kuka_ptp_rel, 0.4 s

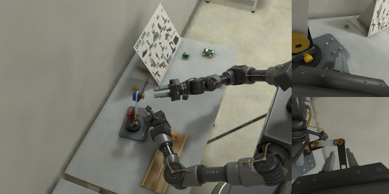R joints 46 23 -54 106 2 -36 144, 672 -18 232, 83 56 -1, 8 -10 99, 35. L joints 63 19 -74 78 -30 -26 -101, 708 4 50, 61 -54 -59, -63 -77 5, 0. Torso joints 689. Base. Camera 178 1030 1657, 29 -55 -78, -90 -43 -3

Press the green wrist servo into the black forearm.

R: PTP_REL {A1 10.79, A2 18.11, A3 -3.96, A4 -0.59, A5 -24.67, A6 17.12, A7 -3.29}
L: PTP_REL {A1 -0.87, A2 -2.30, A3 -2.22, A4 -4.17, A5 2.48, A6 0.59, A7 -3.59}
L: GRIP(0.9)
SET_torso({t1 0.9})
